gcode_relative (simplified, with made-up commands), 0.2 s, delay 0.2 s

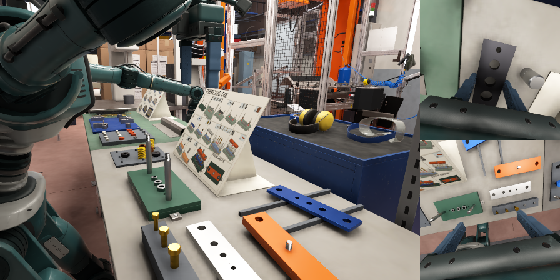R 336 -279 318, -1 1 -100, 0 -100 -1, 110. L 607 366 25, 0 0 -100, -3 -100 0, 56. Base. Camera 127 -758 337, 43 87 -25, 90 -44 1

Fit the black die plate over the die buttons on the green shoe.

T2 G91 G1 X0.0 Y0.1 Z48.4 A-0.4 B-0.3 C-13.4 S41.9
